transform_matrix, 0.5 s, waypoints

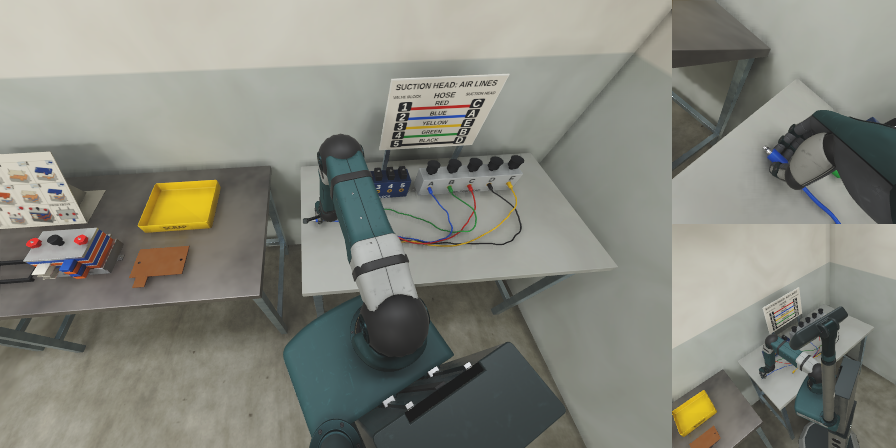R 617 -94 14, 4 10 -99, 94 -34 0, 11, tips 16 36 123, 23 63 125, 6 61 124. Base. Head -27 56. Camera 4 140 935, 50 -26 -83, -46 -89 0
matrix: 0.335 0.942 0.037 0.617 0.936 -0.337 0.099 -0.094 0.106 0.001 -0.994 0.014; gripper: 0.011; thumb: 0.016 0.036 0.123; index: 0.023 0.063 0.125; middle: 0.006 0.061 0.124
base: 0.000 0.000 0.000
head: -0.475 0.970

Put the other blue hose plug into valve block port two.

matrix: 0.459 0.889 0.003 0.596 0.870 -0.450 0.200 -0.086 0.179 -0.089 -0.980 0.072; gripper: 0.000; thumb: 0.018 0.053 0.117; index: 0.022 0.052 0.122; middle: 0.005 0.053 0.122
base: 0.000 0.000 -0.001
